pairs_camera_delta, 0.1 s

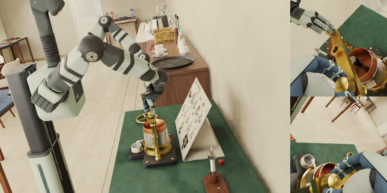R 25 72 1237, 15 93 35, -49 -23 84, 22, tips 13 22 105, 20 56 105, 5 56 105, -9 35 48. L 28 3 1425, 15 93 35, -23 -31 92, 21, tips 14 -22 104, 21 -55 105, 5 -56 105, -9 -35 48. Base. Camera 759, -15 -93 -34

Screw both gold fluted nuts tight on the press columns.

R: position x=-1 y=+0 z=+0 rotation rx=+3.9 ry=+23.6 rz=+8.8 grip=-15 thumb thumb_x=+1 thumb_y=+22 thumb_z=-7 index index_x=-1 index_y=-10 index_z=-3 middle middle_x=+0 middle_y=-10 middle_z=-4 ring ring_x=+0 ring_y=+1 ring_z=-1 | L: position x=+0 y=+0 z=+0 rotation rx=+4.0 ry=+24.1 rz=+9.0 grip=-15 thumb thumb_x=+0 thumb_y=-20 thumb_z=-7 index index_x=-2 index_y=+9 index_z=-3 middle middle_x=+0 middle_y=+10 middle_z=-4 ring ring_x=+0 ring_y=-1 ring_z=-2
